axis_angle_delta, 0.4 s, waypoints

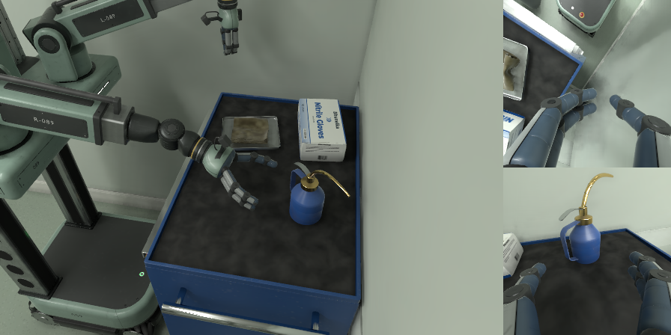R 720 -162 70, 93 -18 -31, -19 -98 0, 123, tips 0 -71 145, 12 69 147, -12 70 147. L 531 321 142, 0 0 -100, -50 87 0, 19, tips 0 42 145, 12 5 141, -12 7 141. Camera 821 -793 733, -14 71 -69, 98 19 0

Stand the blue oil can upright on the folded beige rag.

right position: 9.2 -1.6 -1.9; gripper: 12.4; thumb: 0.0 0.0 0.0; index: 0.0 0.1 0.1; middle: 0.0 0.0 0.1
left position: 0.0 0.0 0.0; gripper: 1.9; thumb: 0.0 0.0 0.0; index: 0.0 -0.1 0.0; middle: 0.0 -0.1 0.0
